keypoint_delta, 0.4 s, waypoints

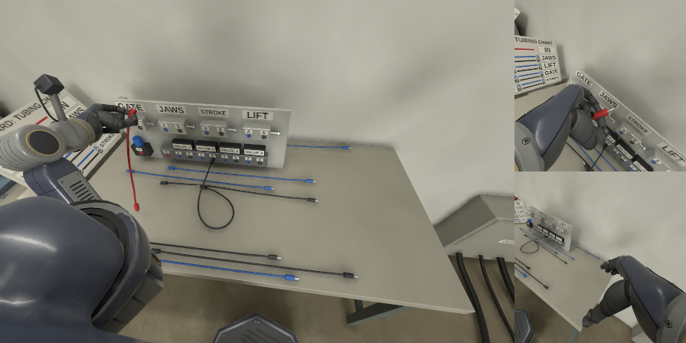R 582 243 30, -40 90 20, -12 -26 96, 96, tips 15 -12 123, 21 106 124, 4 106 125, -13 107 122, -28 104 102. L -323 303 471, 64 44 63, 70 0 -71, 2, tips 19 -34 106, 18 -58 107, 6 -45 62, -10 -44 55, -23 -42 50. Base. Head 25 48. Camera 1514, 0 74 67, 100 0 0

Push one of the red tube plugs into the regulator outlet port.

Rt500500500i500500500m500500500r500500500 L447557504457520527458521514t502480488i504518487m500500501r500500500l500500500 B500500500
